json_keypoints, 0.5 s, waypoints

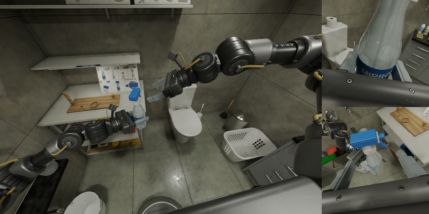R 492 -54 1326, 28 80 -53, 95 -32 0, 88. L 506 2 1182, 41 -89 -18, -91 -42 0, 56. Base. Head -11 44. Camera 133 -15 1588, 70 -14 -70, -19 -98 0
{"right": {"points": [459.4, -150.2, 1389.6, 441.5, -36.2, 1326.5, 543.3, -71.2, 1326.3]}, "left": {"points": [456.3, 109.6, 1203.4, 471.4, -13.5, 1182.2, 540.5, 18.4, 1182.0]}, "base": [0.0, 0.0, 0.000], "head": [-0.196, 0.768]}

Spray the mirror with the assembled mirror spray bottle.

{"right": {"points": [458.7, -150.5, 1390.7, 440.2, -36.8, 1327.3, 542.4, -70.8, 1327.8]}, "left": {"points": [453.2, 109.1, 1204.1, 473.1, -12.1, 1183.0, 534.2, 16.8, 1182.7]}, "base": [-112.2, -14.4, 0.264], "head": [-0.193, 0.766]}
